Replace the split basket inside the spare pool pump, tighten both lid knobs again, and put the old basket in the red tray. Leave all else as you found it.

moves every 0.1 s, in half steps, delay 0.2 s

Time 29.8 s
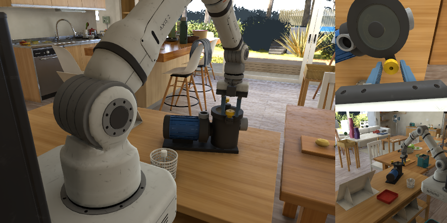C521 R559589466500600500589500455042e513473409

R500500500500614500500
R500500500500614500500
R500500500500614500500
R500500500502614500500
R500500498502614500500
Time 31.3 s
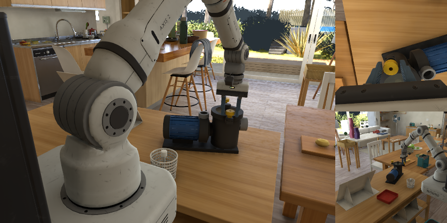C521 R559589466500600500408500538042e514473409

hold
R500498500500500500460
R500498500500500500460
R500500500500500500460
R500500500500500500467
hold
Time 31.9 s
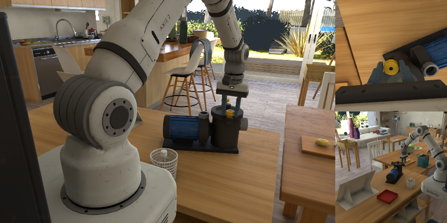C521 R559589466500600500410500543033e514473409

hold
R500500500500474500500
R500500500500430500500
R500500500500398500500
R500500500500388500500
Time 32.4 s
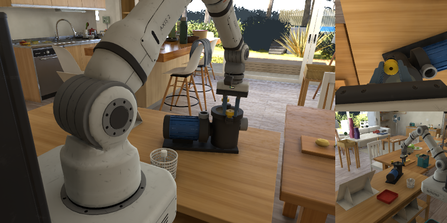C521 R559589466500600500405500531031e514473409

R500500500500386500500
R498500500500386500500
R498500500500386500500
R498500500500386500500
R498500500500386500500
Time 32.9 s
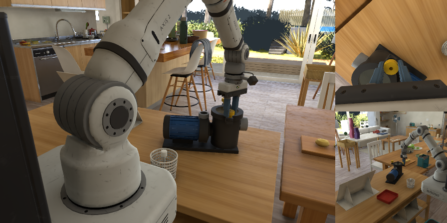C521 R559589466500600500424500435031e514473409

R498500500500386500500
R498500500500386500500
R498500500500386500500
R498500498500386500500
R498500498500384500500
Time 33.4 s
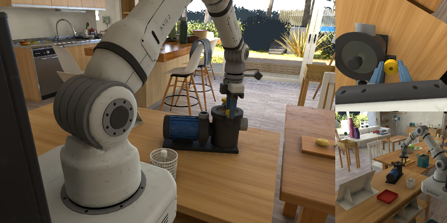C521 R559589466500600500517500402031e514473409

R496500497500384500500
R498500498500386500500
R498500498500386500500
R498500498500386500500
R499500496500386500500
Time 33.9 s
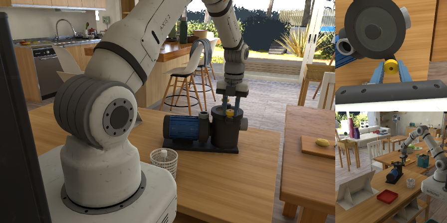C521 R559589466500600500594500466031e513472409

R499500496500386500500
R499500496498386500500
R500500498498386500500
R500500498500386500500
R500500498500386500500
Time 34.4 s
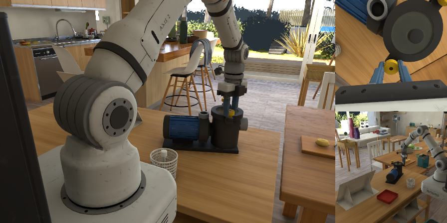C521 R559589466501600500577500564031e513472409

R500500498498386500500
R500500498500386500500
R500500498500386500500
R500500498500386500500
R500500498500410500500
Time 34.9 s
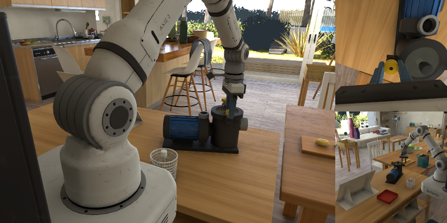C521 R559589466500600500485500599031e513472409

R500502498500454500500
hold
hold
R500502500500500500514
R500502500500500500511
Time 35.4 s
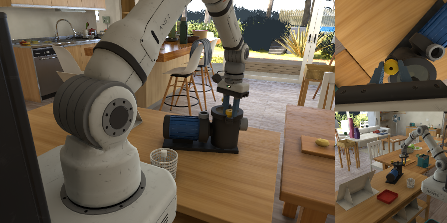C521 R559589466500600501438500578031e513472409

hold
R500500500
R500498500500508500500
R500498500500546500500
R500500500500588500500
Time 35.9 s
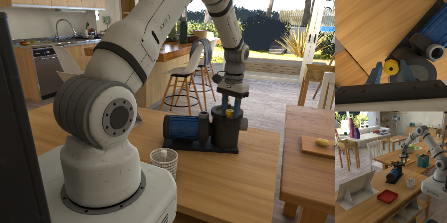C521 R559589466500600500438500578042e514473409

R500500500500610500500
R500498500500614500500
R500498500500614500500
R498500500498614500500
R498500500498614500500
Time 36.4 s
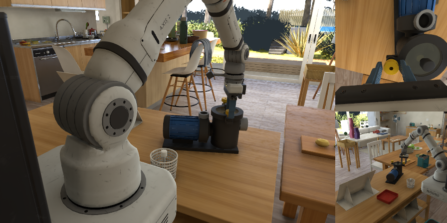C521 R559589466500600500517500599042e514472409

R500500500500614500500
R500498498500614500500
R500498498500614500500
R500500500500614500500
R500500500500614500500
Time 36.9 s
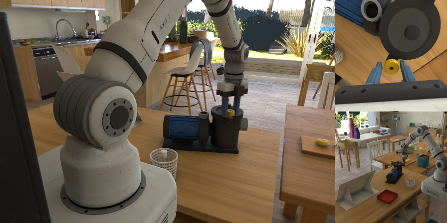C521 R559589466500600499594500535042e513472409

R500500500500614500500
R500498500500614500500
R500498500500614500500
R500500500500614500500
R500500500500614500500
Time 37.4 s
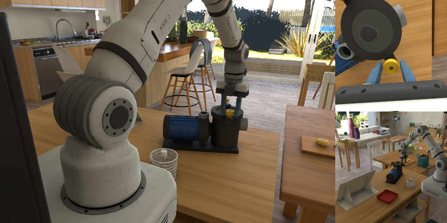C521 R559589466500600499578500437042e513472409

R500500500500616500500
R500500500500614500500
R500500500500614500500
R500500500500614500500
R500500500500614500500
